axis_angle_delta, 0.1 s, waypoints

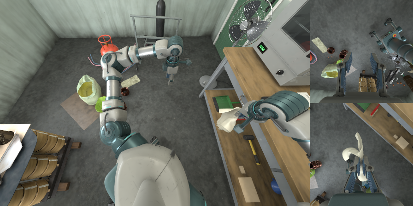R 477 -141 1129, 34 -3 -94, -9 -100 0, 5. L 460 262 1081, 0 0 -100, -65 -76 0, 48. Base. Camera 81 44 1589, 34 31 -89, 66 -75 0

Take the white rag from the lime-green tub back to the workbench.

right position: 0.0 0.1 0.0; rotation: -0.06 0.62 -0.78 0.5; gripper: 0.0
left position: 0.0 0.1 0.0; rotation: 0.69 0.06 0.72 0.5
base: 3.6 -1.1 -4.9
